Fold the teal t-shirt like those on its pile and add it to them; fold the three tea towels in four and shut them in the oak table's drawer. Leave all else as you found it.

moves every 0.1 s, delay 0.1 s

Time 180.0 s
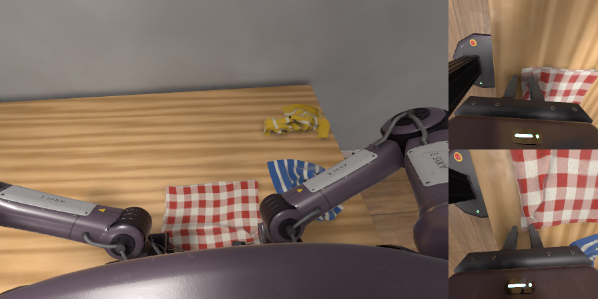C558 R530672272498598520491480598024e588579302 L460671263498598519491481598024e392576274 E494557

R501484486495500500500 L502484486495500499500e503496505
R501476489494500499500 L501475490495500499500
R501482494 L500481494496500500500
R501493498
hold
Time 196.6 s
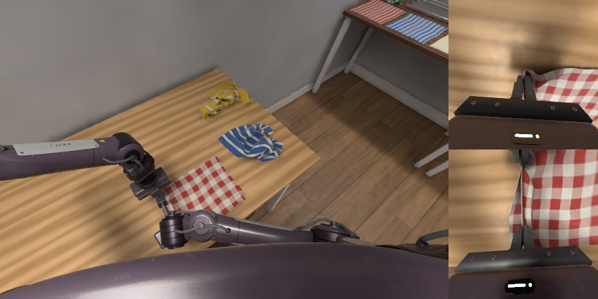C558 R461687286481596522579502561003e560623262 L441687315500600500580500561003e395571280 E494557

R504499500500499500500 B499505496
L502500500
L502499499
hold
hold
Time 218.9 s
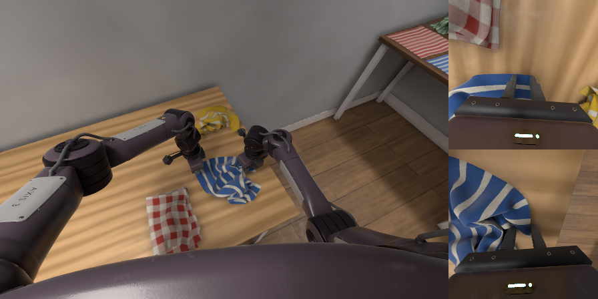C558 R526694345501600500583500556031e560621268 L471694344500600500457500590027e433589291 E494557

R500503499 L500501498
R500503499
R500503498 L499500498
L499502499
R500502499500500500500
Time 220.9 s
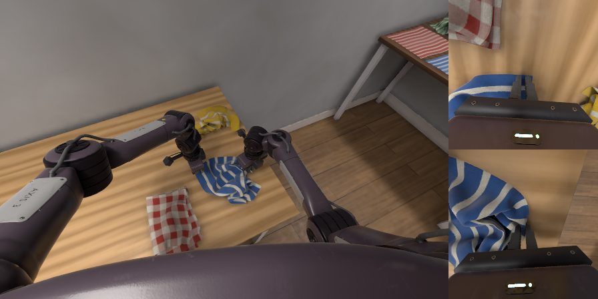C558 R526695346500600500583500556009e560621269 L471695344500600501457500590007e433590291 E494557

L501502496
hold
L500502496
hold
hold
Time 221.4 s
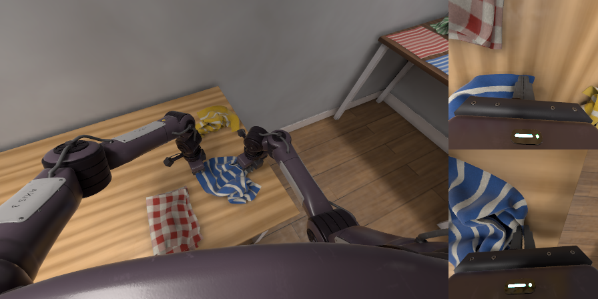C558 R526695346500600500583500556004e560621269 L472695343500600501457500590000e432590291 E494557

hold
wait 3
L499499497499500501500
L500495497499500501520
L501494498
L502495498500500500540
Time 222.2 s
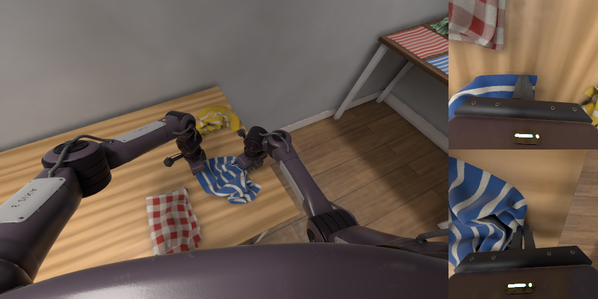C558 R526695346500600500583500556004e560621269 L472694343500600500457500590000e432589291 E494557

L503497497500500500540
L504499497500500500530
L503501498
L501503499
L500503499
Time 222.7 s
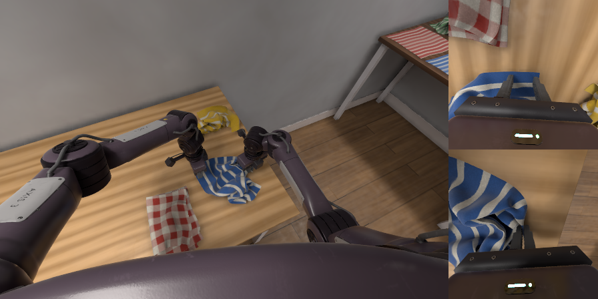C558 R526695346500600500583500556004e560621269 L473693342500600500457500590041e433590291 E494557

L500503498
L500502499
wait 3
L500500499
L500501499
L500502499
hold
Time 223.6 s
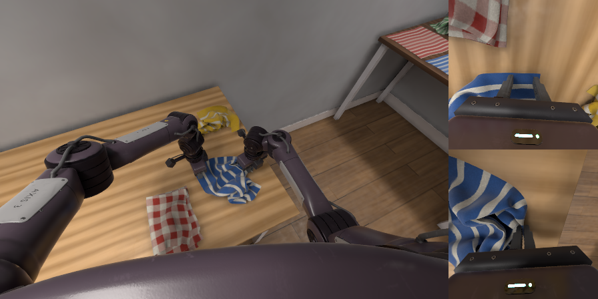C558 R526695346500600500583500556004e560621269 L473695342500600500457500590041e434590291 E494557

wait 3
L500501498500500500495
hold
hold
L500502498
hold
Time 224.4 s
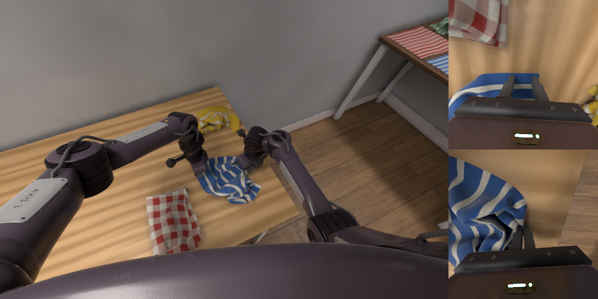C558 R526695346500600500583500556004e560621269 L473695342500600500457500590037e433590291 E494557

hold
L500502498499500500496
hold
L500502498500500500495
L500501497
L500501497500500500496
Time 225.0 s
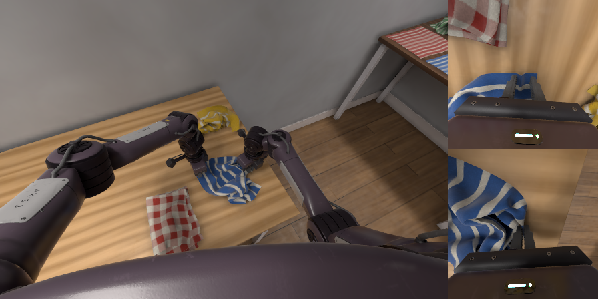C558 R526695346500600500583500556004e560621269 L474695342500600500457500590028e433590291 E494557

L500502497
L500502497499500500496
hold
L500502497500500500495
hold
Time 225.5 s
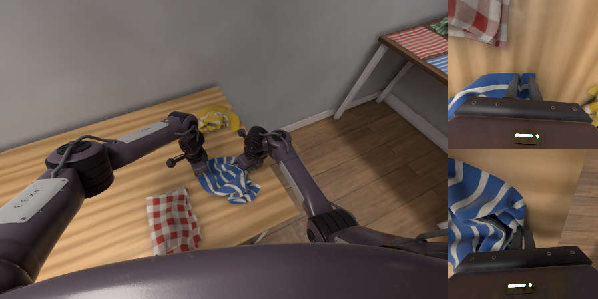C558 R526695346500600500583500556004e560621269 L474695342500600499457500590020e434590291 E494557

L500502497500500500496
L500502496
L500502496499500500497
hold
L500502497500500500497
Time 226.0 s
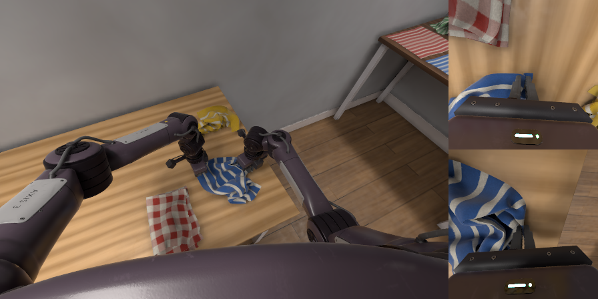C558 R526695346500600500583500556004e560621269 L474695342500600500457500590009e433590290 E494557

hold
hold
L500502497499500500500
hold
hold
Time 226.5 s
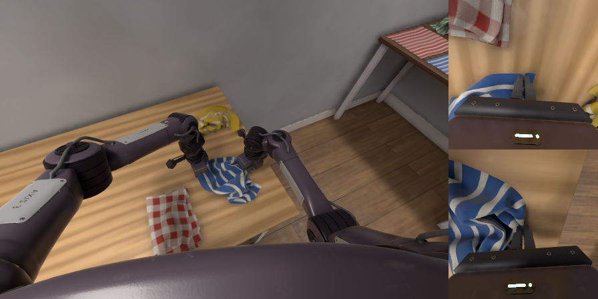C558 R526695346500600500583500556004e560621269 L474695341500600500457500590003e433590290 E494557

L500501497
hold
hold
R501502498500500500500 L499502498
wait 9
L499501497
hold
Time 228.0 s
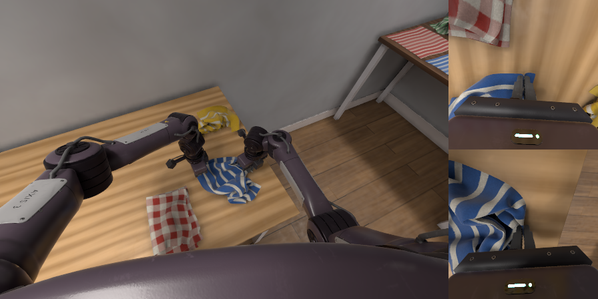C558 R526695346500600500583500556004e560621269 L474695341500600500457500590003e433590290 E494557

L500502498
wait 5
L500501498
hold
hold
L500502498
hold
hold
L500501498
hold
hold
L500502498
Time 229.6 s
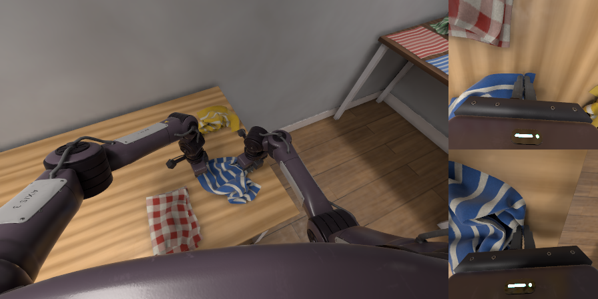C558 R526695346500600500583500556004e560621269 L474695341500600499457500590003e433590290 E494557

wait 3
L500501498
hold
hold
L500502498
hold
hold
L500501498
hold
hold
L500502498
hold
hold
L500501498
hold
hold
L500502498
hold
hold
Re498500500
R501502499e494503494
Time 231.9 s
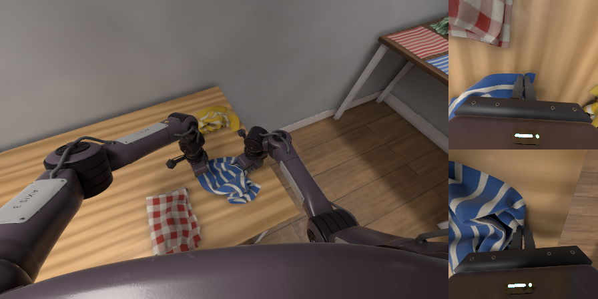C558 R526695346500600500583500556004e560621269 L474695341500600499457500590003e433590290 E494557

Re492504491
Re492503491
Re492503491
Re492503493
Re493502494
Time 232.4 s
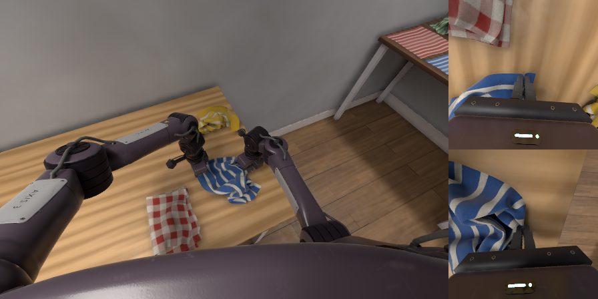C558 R526695346500600500583500556004e556623263 L474695341500600500457500590003e433590290 E494557

Re493501496
Re492500497
hold
Re492499500
L499501498
